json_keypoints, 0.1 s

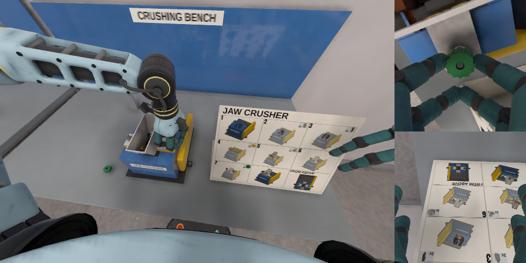R 284 -368 271, 0 0 -100, 0 100 0, 112, tips 19 -66 131, 19 66 131, -19 66 131, -19 -66 131. L 352 100 183, 0 0 -100, 92 -39 0, 22, tips 19 19 130, 19 -19 131, -19 -5 125, -19 5 125. Camera 127 6 542, 60 5 -80, 9 -100 0
{"right": {"points": [284.3, -368.2, 390.9, 284.1, -434.1, 270.9, 284.0, -302.4, 270.8], "thumb": [18.6, -65.9, 131.1], "index": [18.6, 65.7, 131.2], "middle": [-18.6, 65.7, 131.2], "ring": [-18.6, -65.7, 131.2]}, "left": {"points": [352.9, 100.8, 303.4, 371.8, 92.3, 183.4, 332.9, 108.7, 183.5], "thumb": [18.7, 19.3, 129.8], "index": [18.6, -19.1, 130.6], "middle": [-18.6, -5.1, 125.3], "ring": [-18.6, 5.0, 125.2]}}

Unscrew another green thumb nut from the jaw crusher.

{"right": {"points": [284.0, -368.7, 390.8, 283.7, -434.5, 270.8, 283.7, -302.8, 270.8], "thumb": [18.6, -65.8, 131.2]}, "left": {"points": [358.9, 97.6, 305.1, 373.1, 97.7, 185.1, 345.9, 97.3, 185.0], "thumb": [18.7, -4.6, 119.8], "index": [18.6, 15.9, 111.6], "middle": [-18.6, 11.9, 115.3], "ring": [-18.6, -11.0, 115.2]}}
